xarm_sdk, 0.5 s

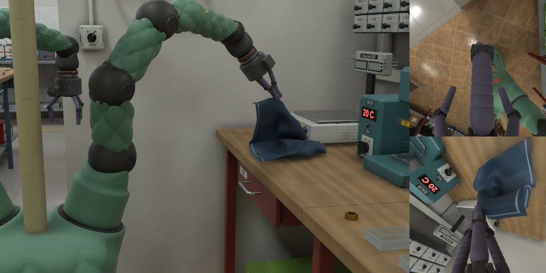R 285 -688 1076, 4 -62 -78, -4 78 -62, 2. L 493 -49 974, 0 0 -100, 0 -100 0, 102. Camera -1183 -184 1269, 96 -18 -21, -18 -98 1
right.set_servo_cartesian([285.4, -688.4, 1075.8, -141.4, 0.3, -176.8])
right.set_gripper_position(18)
left.set_servo_cartesian([492.5, -48.8, 974.3, -179.9, 0.2, 0.0])
left.set_gripper_position(850)

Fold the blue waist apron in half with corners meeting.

right.set_servo_cartesian([152.7, -686.0, 1066.1, -144.5, 0.2, -178.2])
right.set_gripper_position(0)
left.set_servo_cartesian([492.8, -48.9, 974.1, -179.9, 0.1, 0.1])
